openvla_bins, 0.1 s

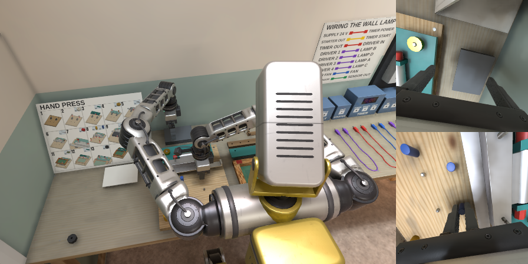R 14 170 947, 3 73 68, -17 -67 72, 13. L -117 -17 1081, 3 73 68, -17 -67 72, 110. Base. Camera 814, -3 -73 -68

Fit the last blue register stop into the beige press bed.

128 129 129 128 128 128 15 128 128 128 128 128 128 255 128 128 128
